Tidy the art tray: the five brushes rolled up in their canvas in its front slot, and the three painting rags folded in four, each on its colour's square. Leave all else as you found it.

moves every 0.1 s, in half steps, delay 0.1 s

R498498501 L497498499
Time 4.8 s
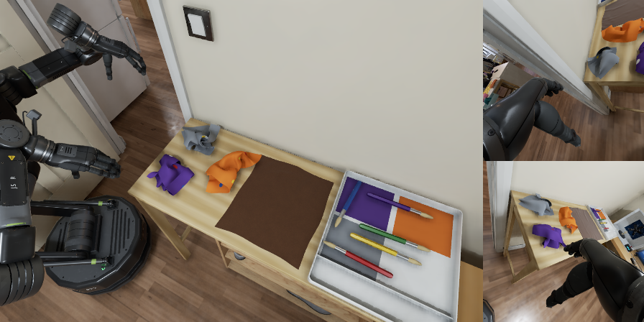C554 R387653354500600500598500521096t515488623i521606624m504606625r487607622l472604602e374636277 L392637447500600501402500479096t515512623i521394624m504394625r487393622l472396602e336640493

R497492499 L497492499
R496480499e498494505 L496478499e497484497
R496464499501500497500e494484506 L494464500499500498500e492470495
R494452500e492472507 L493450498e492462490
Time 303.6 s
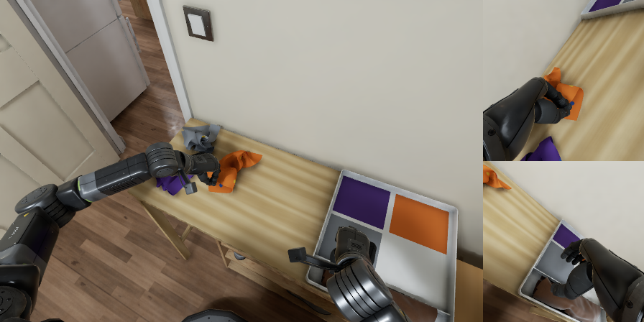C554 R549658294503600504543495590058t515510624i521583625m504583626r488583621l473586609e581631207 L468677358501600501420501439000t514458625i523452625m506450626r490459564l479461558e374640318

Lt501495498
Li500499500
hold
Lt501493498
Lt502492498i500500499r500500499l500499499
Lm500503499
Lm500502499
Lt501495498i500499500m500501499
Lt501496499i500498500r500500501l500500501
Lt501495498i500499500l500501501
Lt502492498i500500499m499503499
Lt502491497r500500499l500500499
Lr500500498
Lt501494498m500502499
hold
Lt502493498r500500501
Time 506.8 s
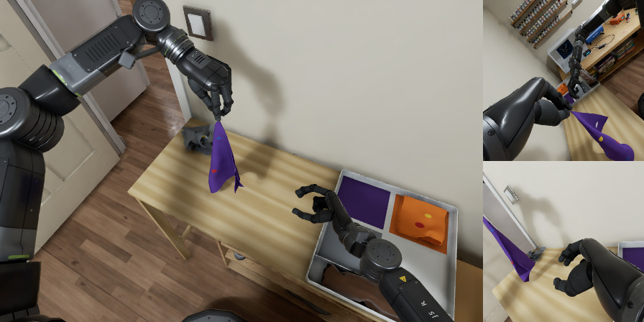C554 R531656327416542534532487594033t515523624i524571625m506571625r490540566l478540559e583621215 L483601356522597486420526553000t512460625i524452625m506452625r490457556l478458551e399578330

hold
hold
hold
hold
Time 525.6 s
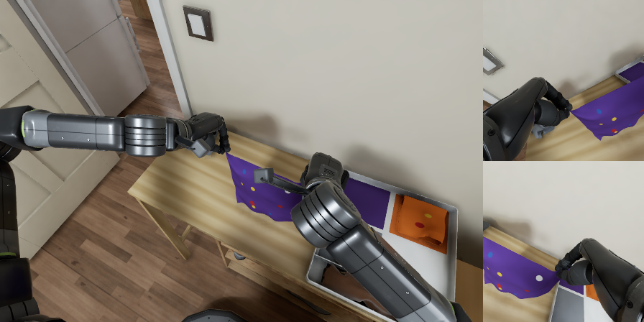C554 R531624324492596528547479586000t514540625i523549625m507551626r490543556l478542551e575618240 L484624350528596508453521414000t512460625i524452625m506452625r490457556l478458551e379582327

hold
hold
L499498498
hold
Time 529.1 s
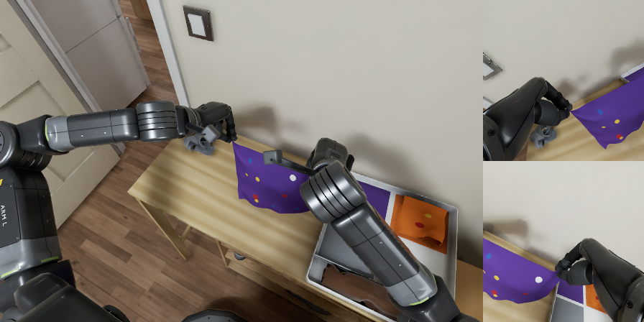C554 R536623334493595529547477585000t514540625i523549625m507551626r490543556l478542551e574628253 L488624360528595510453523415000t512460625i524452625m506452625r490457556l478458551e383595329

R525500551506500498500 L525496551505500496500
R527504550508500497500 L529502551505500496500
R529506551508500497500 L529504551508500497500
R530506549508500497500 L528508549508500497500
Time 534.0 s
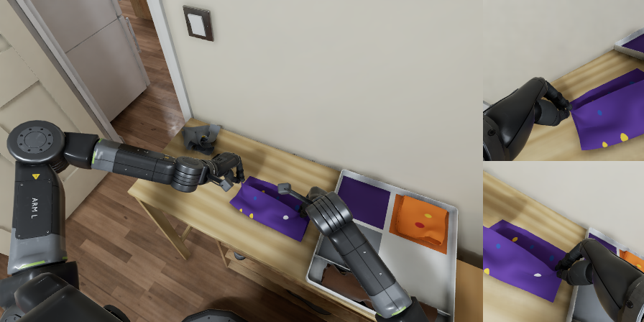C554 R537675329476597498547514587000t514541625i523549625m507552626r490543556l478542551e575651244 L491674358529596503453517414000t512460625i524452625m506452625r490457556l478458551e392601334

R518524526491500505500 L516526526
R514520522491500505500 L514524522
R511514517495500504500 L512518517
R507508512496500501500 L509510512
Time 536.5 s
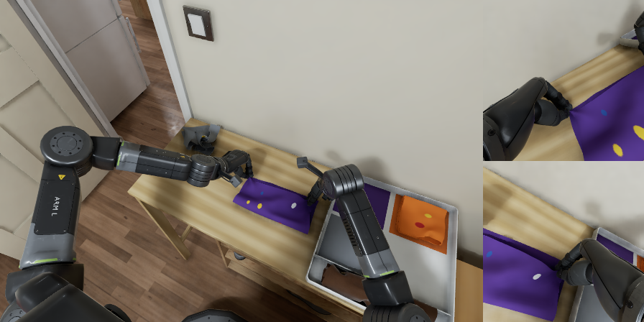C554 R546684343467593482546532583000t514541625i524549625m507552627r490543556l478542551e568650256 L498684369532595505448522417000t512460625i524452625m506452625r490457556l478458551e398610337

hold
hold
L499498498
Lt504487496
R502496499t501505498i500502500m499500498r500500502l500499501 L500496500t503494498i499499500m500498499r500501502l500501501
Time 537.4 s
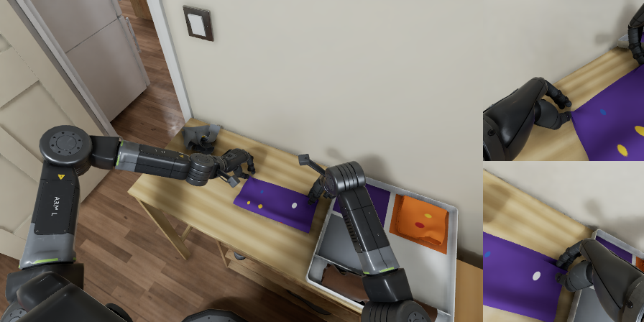C554 R547683344467593482546532583021t515529624i524565626m507565625r490541561l479540555e567649257 L498684370533594507447525419016t515469625i525440627m507436626r490459561l479461555e398609337

R500494500i499506500r500500502l500500502 L499494498i499492499r500500502
Ri499501500 Lr500500501l500500501
Rr500500502
Rr500500502l500500501
hold
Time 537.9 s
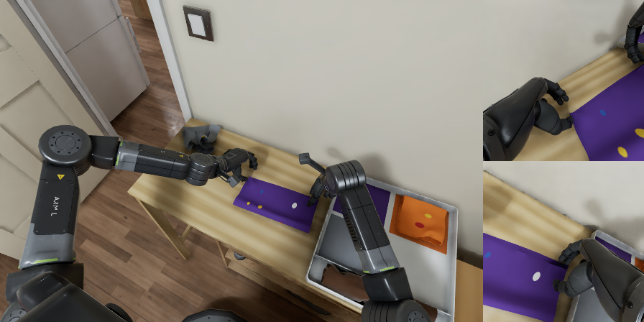C554 R547682345467593482546532583040t515519624i524574625m506574626r490541565l478540559e567649257 L498683370533594507447525419033t515477624i524429625m506429625r490460566l479461559e398609337

R500496500501498502500r500499501 L500496500
R501484502504496499500 L496486501501504502500
R502470506508494497500 L492474501501506502500
R499458504511486494500e506478500 L484462504500508500500
R492454503512478493500 L479458506502510499500
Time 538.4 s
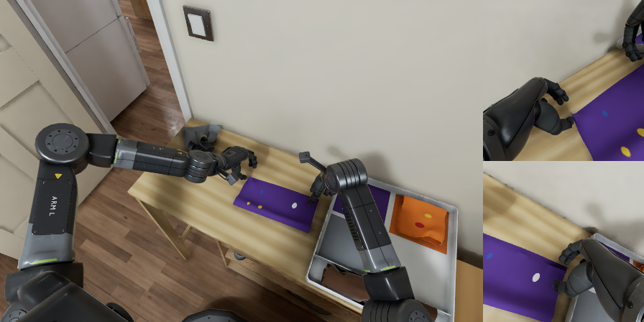C554 R547680346468593484544530585040t515519624i524574625m506574626r490540566l478540559e568648257 L497681371533594506445525420033t515477624i524429625m506429625r490460566l479461559e398606336

R485462499512474493500 L470458506502512499500
R480472499511472496500 L464466507502512499500
R478474497511472496500 L462466507502512499500
R475474496511472494500 L461468503504512499500
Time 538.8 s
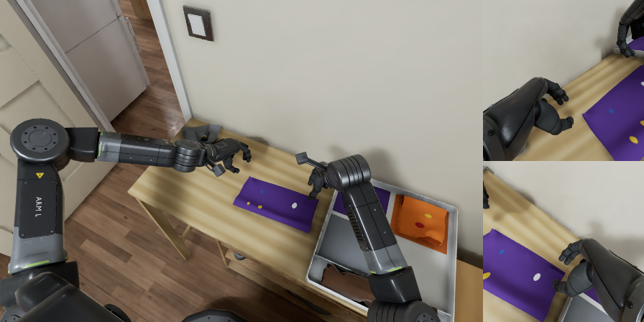C554 R545672346475596487528520594040t515519624i524574625m506574626r490540566l478540559e569645257 L491673372534594505438526426033t515477624i524429625m506429625r490460566l479461559e392599333

R475474496509470495500 L461466503504512499500
R476474498509470497500 L461468503502512499500
R476476498511472496500 L462468505503512501500
R478478497511472496500 L460470506504512501500
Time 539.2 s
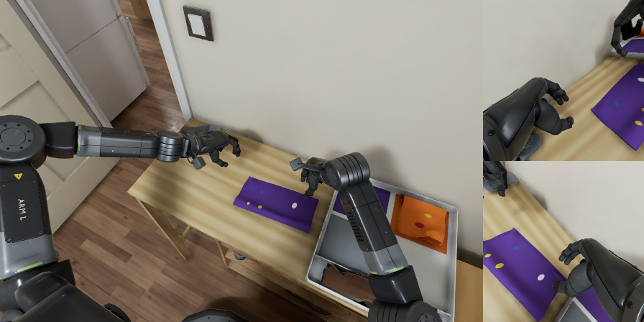C554 R540667346481598489508513599040t515519624i524574625m506574626r490540566l478540559e569644257 L483666373535594504432528432033t515477624i524429625m506429625r490460566l479461559e386590328

R477476495511470496500 L460468506504510499500
R477476495509470495500 L461468503502510499500
R479478495509474495500 L465468502502510499500
R483480493508478497500 L469472503502510499500
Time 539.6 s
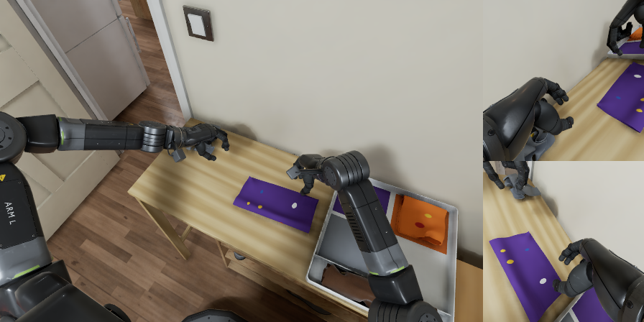C554 R535662346487599493486505599040t515519624i524574625m506574626r490540566l478540559e569643257 L474660375536593503427530439033t515477624i524429625m506429625r490460566l479461559e386580321

R487482494508482497500 L475480503502508499500
R492486496506488498500 L484486502503506501500e498492494
R495492498502494499500 L492492501e497498499
hold
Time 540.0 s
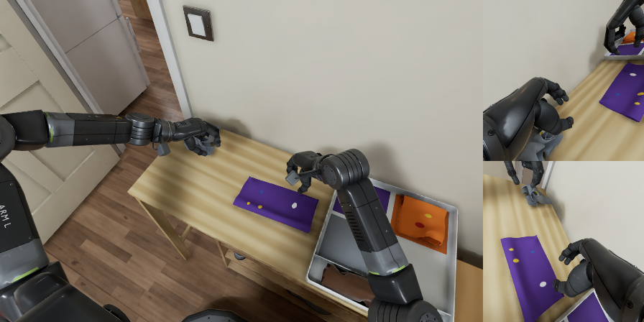C554 R532659345490599497473500596040t515519624i524574625m506574626r490540566l478540559e569643257 L468656376536593502424531444033t515477624i524429625m506429625r490460566l479461559e386576318

hold
hold
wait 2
L501496496
R501498497 L502496495
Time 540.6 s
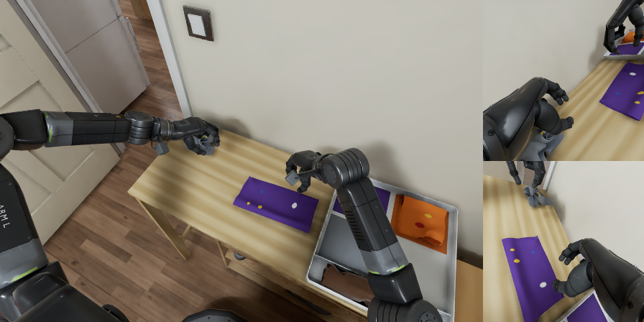C554 R532659346490599496472501596040t515519624i524574625m506574626r490540566l478540559e569643258 L468655376536593502423531444033t515477624i524429625m506429625r490460566l479461559e385576318

hold
hold
hold
L498496501
L491490505501496497500
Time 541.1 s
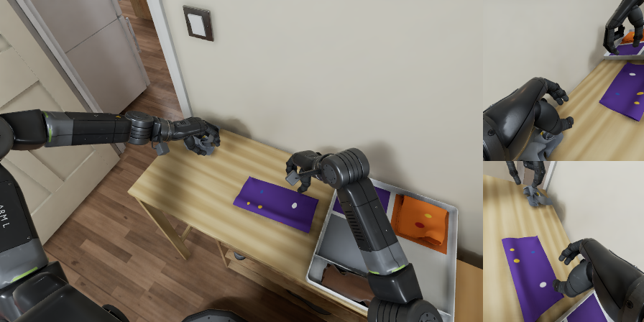C554 R532659346490599496472501596040t515519624i524574625m506574626r490540566l478540559e569643258 L468655376536593502423531444033t515477624i524429625m506429625r490460566l479461559e385576317

L482482515503490497500
L467472527504482494500
L450462537505476492500
L435454543507470489500
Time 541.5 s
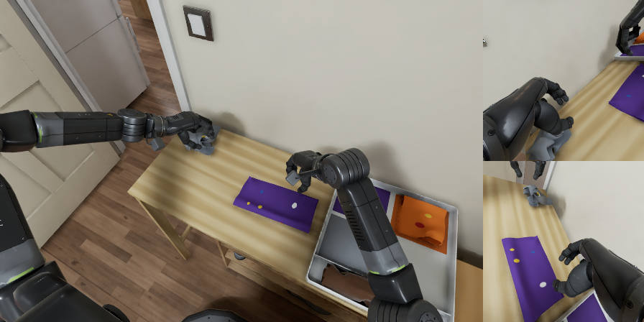C554 R532659346490599496472501596040t515519624i524574625m506574626r490540566l478540559e569643258 L463651381539592508430535437033t515477624i524429625m506429625r490460566l479461559e381576316

L419450546506464487500
L406450547503458486500
L396456542501456485500
L391464535496454482500e424534461
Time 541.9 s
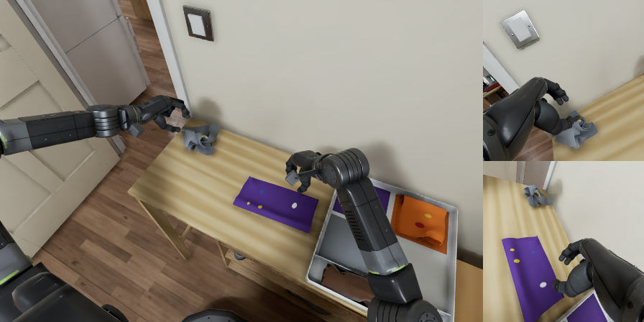C554 R532659346490599496472501596040t515519624i524574625m506574626r490540566l478540559e569643258 L444641392544587523454543422033t515477624i524429625m506429625r490460566l479461559e367578309

L390478525490454478500e421550463
L396496512483456476500e421564465
L409510501479462478500e427576469
L429524492478470480500e438588476
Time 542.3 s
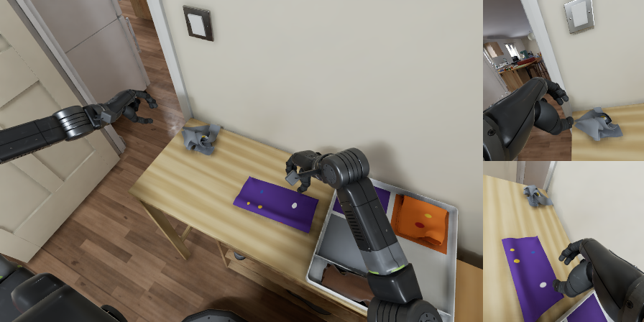C554 R532659346490599496472501596040t515519624i524574625m506574626r490540566l478540559e569643258 L421638397549582530490540409033t515477624i524429625m506429625r490460566l479461559e350588301

L450536486480480486500e450598486
L469542486487494498500e462604495
L486540490495508510500e476606504
L504540494502518516500e494608519
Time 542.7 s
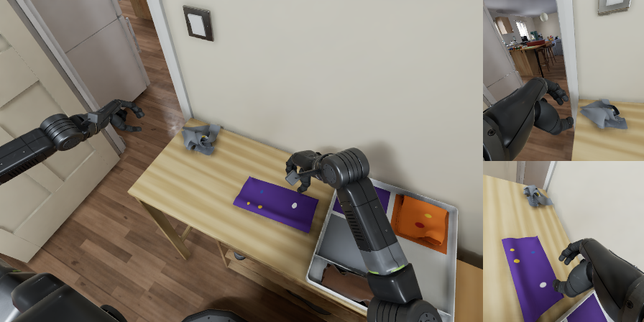C554 R532659346490599496472500596040t515519624i524574625m506574626r490540566l478540559e569643258 L411646395551582526502529404033t515477624i524429625m506429625r490460566l479461559e339609297

L526538495505526519500
L546530492506532521500e522588537
L560524489507536521500
L572510487511538519500
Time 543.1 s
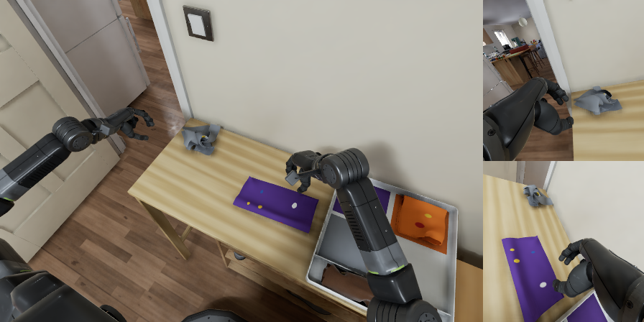C554 R532659346490599496472501596040t515519624i524574625m506574626r490540566l478540559e569643258 L418654394544588519478530407033t515477624i524429625m506429625r490460566l479461559e340630302

L575506484511538519500
L575498484512538517500e548542544
L572492482514536514500e547528541
L566486483513534512500e543522536
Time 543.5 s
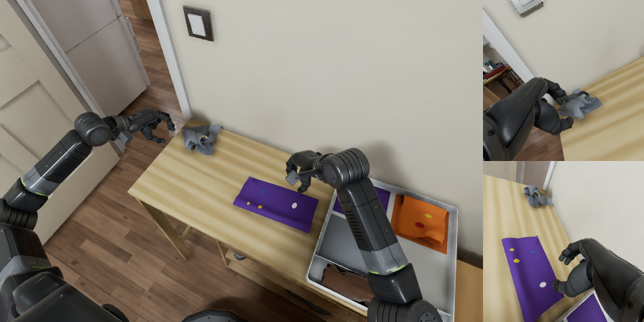C554 R532659346490599496472501596040t515519624i524574625m506574626r490540566l478540559e569643258 L434656391536592515449533421033t515477624i524429625m506429625r490460566l479461559e349643312

L558486483512528510500
L546488486512522509500
L532488488509516507500
L518492491504510505500
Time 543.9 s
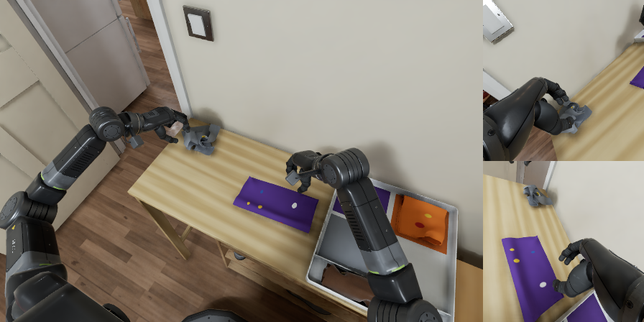C554 R532659346490599496472501596040t515519624i524574625m506574626r490540566l478540559e569643258 L445654388532593516432534435033t515477624i524429625m506429625r490460566l479461559e357647318

L509494495
hold
hold
R489504500502492499500t500499500i500501500m500501500 L501496497502500499500
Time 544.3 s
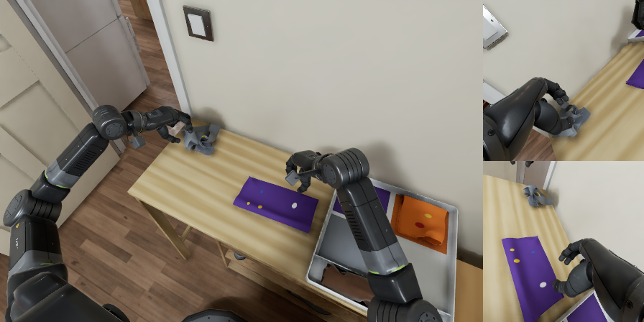C554 R532659346490599496472501596040t515519624i524574625m506574626r490540566l478540559e569643258 L446653388531594516429534438033t515477624i524429625m506429625r490460566l479461559e360648320

R476510504501482497500
R460514508502474495500
R450514509502470495500 L499498498
R448518510502468495500
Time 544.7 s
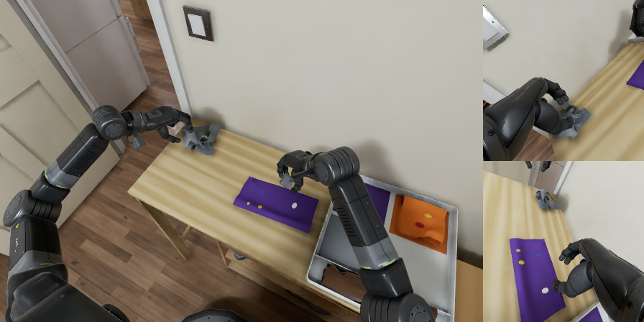C554 R526661347493600496458500591042t515518624i524575625m506575626r490540566l478540559e566644260 L447653388531594517430534438033t515477624i524429625m506429625r490460566l479461559e359648320

R451520511502468495500
R449520512503468497500
R449520512505468496500e469498526
R449520512504466494500e465496527
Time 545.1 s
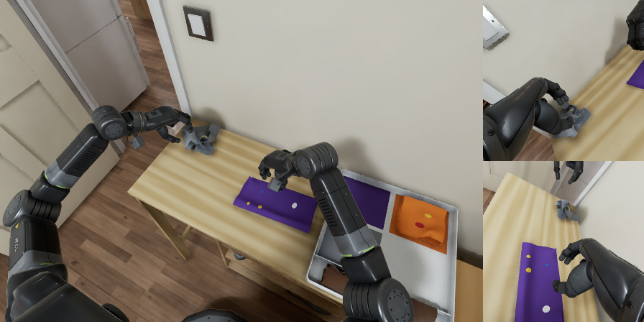C554 R514666350497600497438501578042t515518624i524575625m506575626r490540566l478540559e560645266 L446653388531594517430534438033t515477624i524429625m506429625r490460566l479461559e359648320

R449520512504468494500
R449526512501468497500
R453530511501468497500
R452536509501468497500
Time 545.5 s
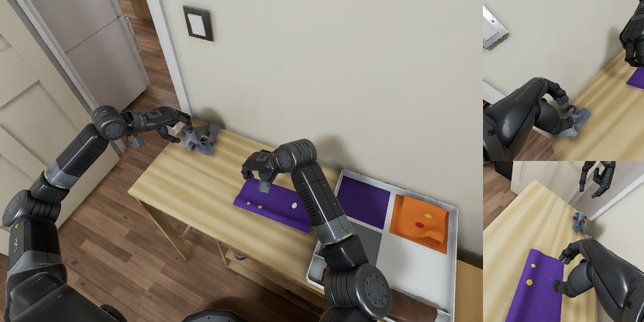C554 R503672354501600498420502560042t515518624i524575625m506575626r490540566l478540559e551645272 L446653388531594517430534438033t515477624i524429625m506429625r490460566l479461559e359647320

R454540508500470500500
R467544503500478500500 L501496496
R483546500500488500500
R496538499
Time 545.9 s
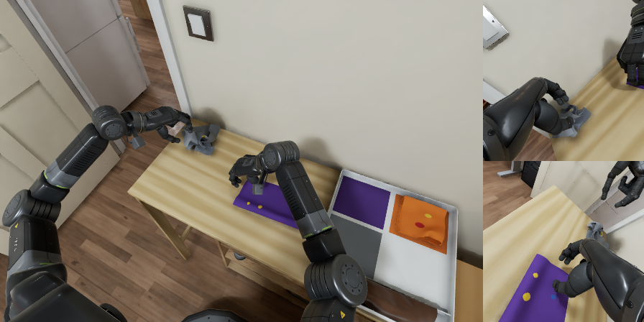C554 R495681355502600499410503544042t515518624i524575625m506575626r490540566l478540559e542647277 L446653388531594517430534438033t515477624i524429625m506429625r490460566l479461559e359647320

R499528498
R501512497
hold
hold
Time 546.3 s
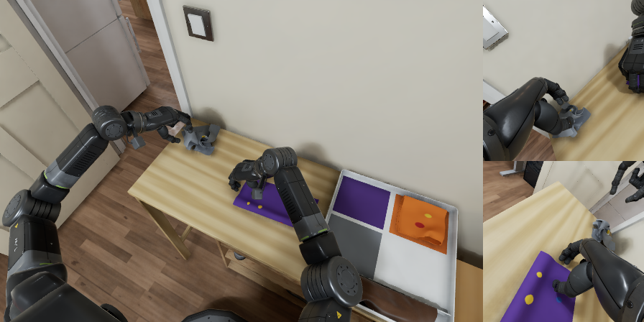C554 R495687356502600499410503543042t515518624i524575625m506575626r490540566l478540559e541650276 L446653388531594517430534438033t515477624i524429625m506429625r490460566l479461559e359647320

hold
R501498497
R501500497
hold
R501500497
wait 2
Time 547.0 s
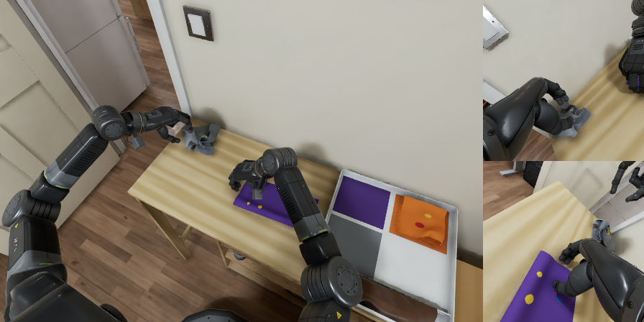C554 R495687356502600499410502543042t515518624i524575625m506575625r490540566l478540559e541651276 L446653388531594517430534438033t515477624i524429625m506429625r490460566l479461559e359647320

Rt500503500i500497500m500497500
R504500494t500505500i500495500m500495500
R508500493t500505500i500495500m500495500
R508498493t500504500i500495500m500495500
R506498494t500504500i500495500m500495500
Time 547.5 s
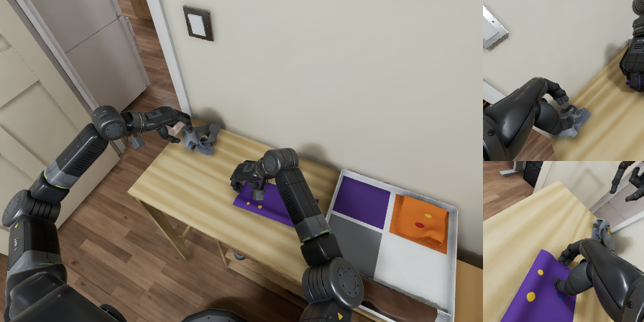C554 R496687355502600499410502543033t515523624i524571625m506571625r490540566l478540559e542651276 L446653388531594517430534438033t515477624i524429625m506429625r490460566l479461559e359647320

R507500495t500503500i500495500m500495500
R507500495t500504500i500495500m500495500
R506500494t500504500i500495500m500495500
R506500494i500494500m500495500
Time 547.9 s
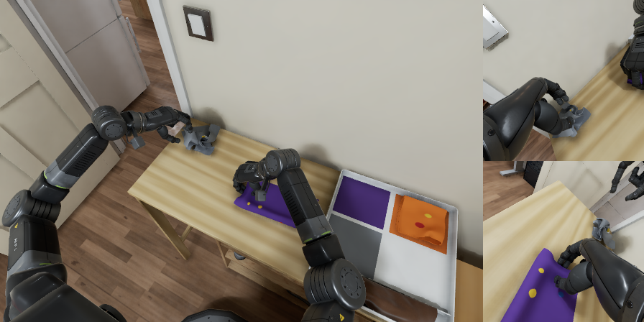C554 R497687354502600499410502543022t515527624i524565626m506565625r490540566l478540559e542651275 L446653388531594517430534438033t515477624i524429625m506429625r490460566l479461559e359647320

R507500495t500504500i500494500m500495500
R507500495i500494500m500494500
R509500495t500504501i500494500m500494500
R507500495t500504500i500494499m500494499
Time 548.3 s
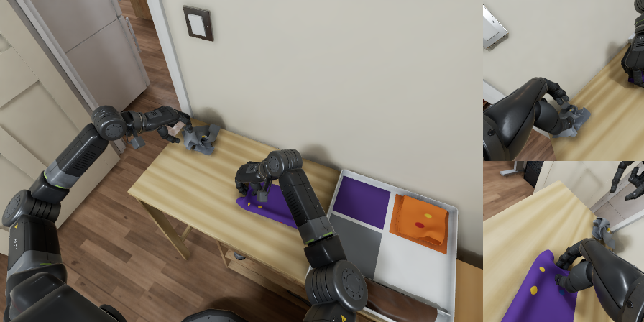C554 R498687354502600499410502543013t515531624i524558626m506560626r490540566l478540559e543651275 L446653388531594517430534438033t515477624i524429625m506429625r490460566l479461559e359647320

R507500495t500505500i500494500m500493499
R504500494t500506499i500494499m500493499
R502500495i500494499m500494499
Rt500501499i499494498m500493499
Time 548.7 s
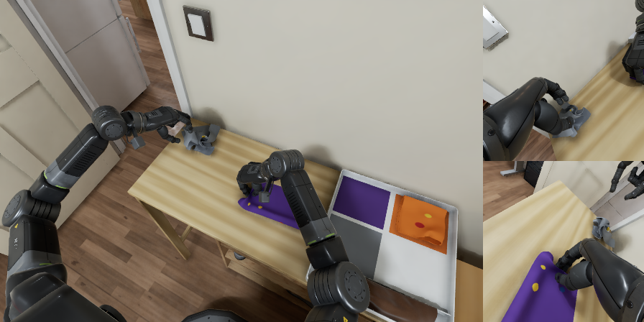C554 R499687353502600499410502543005t515533625i525553626m507554626r490540566l478540559e544652274 L446653388531594517430534438033t515477624i524429625m506429625r490460566l479461559e359647320

Rm500493499
Rt500507498i498497499m499496498
Rt500513497i498496499m499496497r500501498l501500499
Rt501517496i498494498m499495496r500500497l501500497
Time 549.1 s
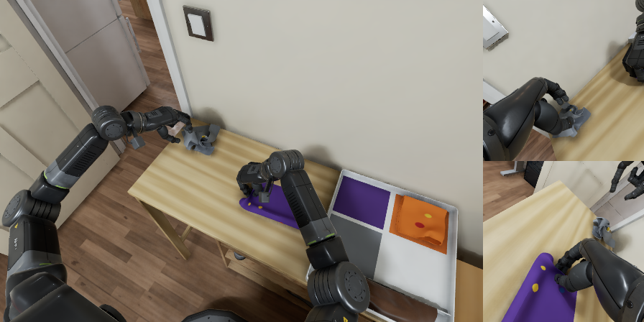C554 R499687353502600499410502543005t516531625i524551626m507551626r490540566l478540559e544652274 L446653388531594517430534438033t515477624i524429625m506429625r490460566l479461559e359647320

hold
R502500499r500500497
Rm499493496r500500497l501500498
Rt501515495l501501498
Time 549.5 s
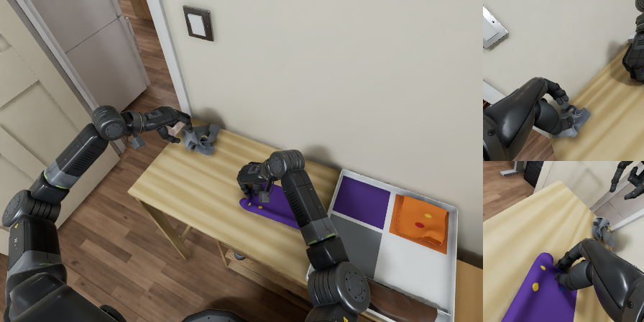C554 R499687353502600498410502543003t516533625i524551626m507553626r490540562l479540556e544652274 L446653388531594517430534438033t515477624i524429625m506429625r490460566l479461559e359647320

R501498497r500500497l500501498
R501490497l500500498
R503478497502500499500r500501497l500500498
R508466493l500501498
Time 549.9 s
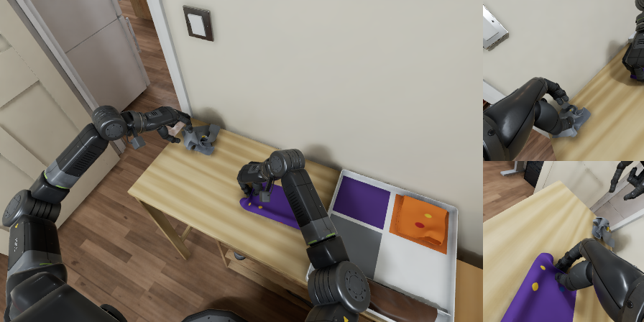C554 R499686353502600498410503543003t516533625i524551626m507553626r490540559l479540553e544651274 L446653388531594517430534438033t515477624i524429625m506429625r490460566l479461559e359647320

R514460491503498501500l500501498
R519462487r499501498
R523466487501498504500l500501499
R527466486r499501499
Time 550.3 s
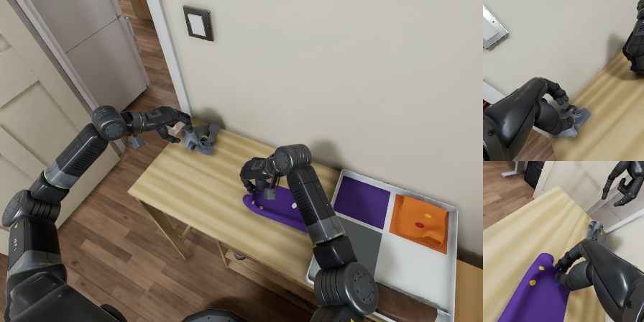C554 R502678352502600500410501543003t516533625i524551626m507553626r490541557l479541551e547649273 L446653388531594517430535438033t515477624i524429625m506429625r490460566l479461559e359647320

R530468483501498504500r500502499
R532470482502500506500
R536476481503500508500
R534480483503500508500
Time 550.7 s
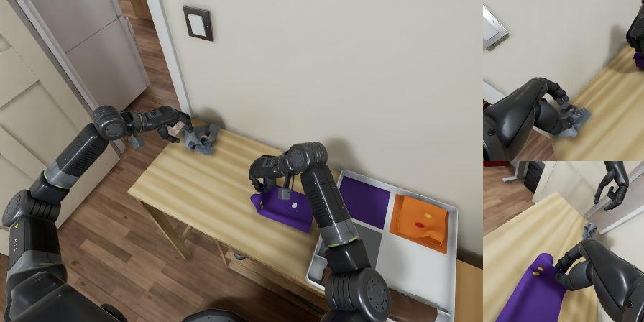C554 R509672349498600501409497542003t516533625i524551626m507553626r490543556l478542551e552648271 L446653388531594517430534438033t515477624i524429625m506429625r490460566l479461559e359647320

R531484485502500506500
R523486487501500504500
R518490491
R509494495501500502500
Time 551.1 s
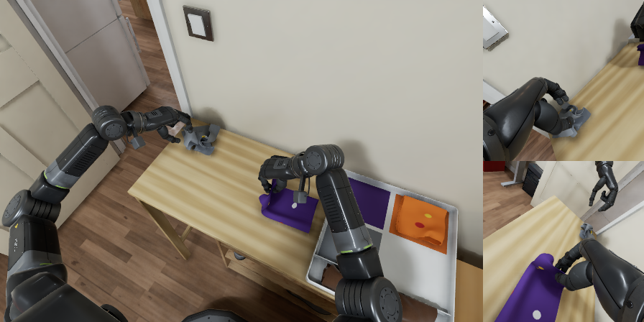C554 R515669346494600503409493542003t516533625i524551626m507553626r490543556l478542551e557648267 L446653388531594517430534438033t515477624i524429625m506429625r490460566l479461559e359647320

hold
hold
R501500497 L501498497
L501500497
R501500497e497490499 Le501494497
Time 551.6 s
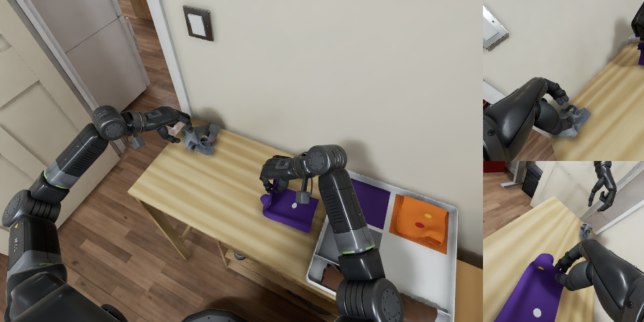C554 R515669346493600503409493542003t516533625i524551626m507553626r490543556l478542551e557648267 L446653388531594517430534438033t515477624i524429625m506429625r490460566l479461559e359647320

Re494482496 Le500486494
Re491480493 Le499480492
R499502496e489480493 Le498480490
Re487476492 Le500476489
